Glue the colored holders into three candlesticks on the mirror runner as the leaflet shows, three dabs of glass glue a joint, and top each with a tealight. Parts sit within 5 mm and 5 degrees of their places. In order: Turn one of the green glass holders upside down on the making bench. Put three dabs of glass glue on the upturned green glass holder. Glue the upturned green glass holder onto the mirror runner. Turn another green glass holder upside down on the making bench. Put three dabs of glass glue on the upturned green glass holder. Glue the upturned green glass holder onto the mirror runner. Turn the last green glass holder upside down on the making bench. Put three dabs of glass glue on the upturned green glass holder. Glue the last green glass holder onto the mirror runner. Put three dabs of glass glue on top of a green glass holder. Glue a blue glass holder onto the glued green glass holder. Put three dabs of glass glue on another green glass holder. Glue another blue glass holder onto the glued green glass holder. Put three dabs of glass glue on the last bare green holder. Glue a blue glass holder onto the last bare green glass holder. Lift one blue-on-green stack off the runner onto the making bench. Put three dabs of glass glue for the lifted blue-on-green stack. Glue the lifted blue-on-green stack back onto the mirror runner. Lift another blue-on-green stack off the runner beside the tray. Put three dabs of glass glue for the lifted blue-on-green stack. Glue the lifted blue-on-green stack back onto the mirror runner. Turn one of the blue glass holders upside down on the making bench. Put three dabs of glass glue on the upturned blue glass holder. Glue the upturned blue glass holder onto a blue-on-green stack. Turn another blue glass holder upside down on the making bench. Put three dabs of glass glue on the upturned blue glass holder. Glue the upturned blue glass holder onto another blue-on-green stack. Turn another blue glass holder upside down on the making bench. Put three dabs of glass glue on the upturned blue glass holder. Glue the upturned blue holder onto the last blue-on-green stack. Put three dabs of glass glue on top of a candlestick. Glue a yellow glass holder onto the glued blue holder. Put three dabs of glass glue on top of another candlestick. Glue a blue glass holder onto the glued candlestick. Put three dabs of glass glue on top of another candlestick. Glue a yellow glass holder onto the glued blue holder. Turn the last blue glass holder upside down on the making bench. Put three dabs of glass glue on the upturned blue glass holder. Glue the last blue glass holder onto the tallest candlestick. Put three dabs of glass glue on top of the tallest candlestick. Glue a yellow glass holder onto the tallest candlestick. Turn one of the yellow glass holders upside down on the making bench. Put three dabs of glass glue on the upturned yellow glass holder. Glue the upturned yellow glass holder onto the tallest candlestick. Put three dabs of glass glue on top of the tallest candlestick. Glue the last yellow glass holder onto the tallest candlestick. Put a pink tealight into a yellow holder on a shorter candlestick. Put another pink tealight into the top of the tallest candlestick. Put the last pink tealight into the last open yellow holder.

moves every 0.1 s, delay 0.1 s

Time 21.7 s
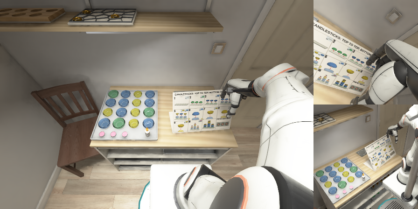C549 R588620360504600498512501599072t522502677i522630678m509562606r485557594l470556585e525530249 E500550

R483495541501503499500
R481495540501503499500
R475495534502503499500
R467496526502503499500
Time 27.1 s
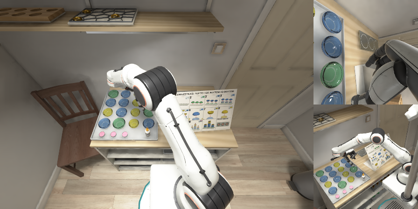C549 R488667399538585464568501573064t522508677i522625678m509562605r486557593l470556584e500558321 E500550

R497527506494504494500
R496527506494504494500
R496526506495504494500l501500500
R496524504495503495500
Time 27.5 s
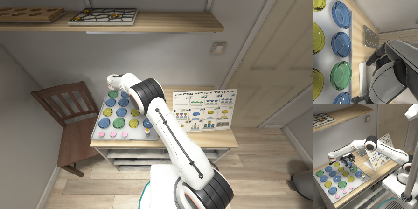C549 R486678401543577453573501568068t522505676i522627678m509562605r486557594l469556585e493575331 E500550

R497519503496502496500
R499514502497502497500
R500508501498501499500
R501503500
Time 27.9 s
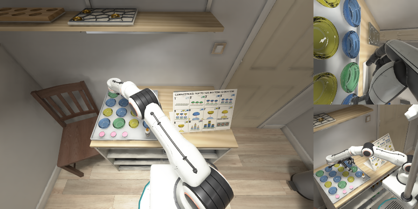C549 R485686402546571447575500566068t522505676i522628678m509562605r486557594l470556584e489592336 E500550

R501500499500500500500
R501499499
hold
hold
R501500499
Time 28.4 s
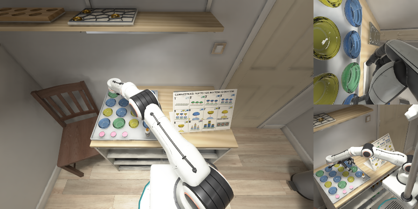C549 R485686403546571447575500566068t522505676i522628678m509562605r486557594l470556584e489594337 E500550

R501502499
R501504500
R501504500
R502504500
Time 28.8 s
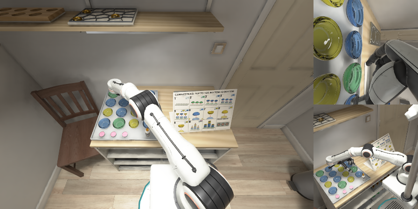C549 R485688403546571447575500566068t522505676i522628678m509562605r486557594l470556584e489595337 E500550

R502505499
R501506499
R501505499
R502505499
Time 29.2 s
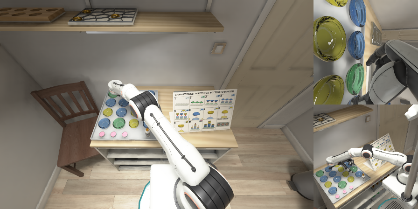C549 R485690403546571447575500566068t522505676i522628678m509562605r486557594l470556584e489597337 E500550

R502505499
R502504499
R502504499
R502505499
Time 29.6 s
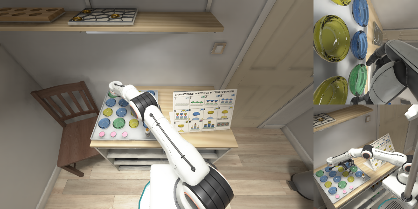C549 R485693403546571447575500566068t522505676i522628678m509562605r486557594l470556584e488599337 E500550

R501505499
R501504499
R501504499
R501503499
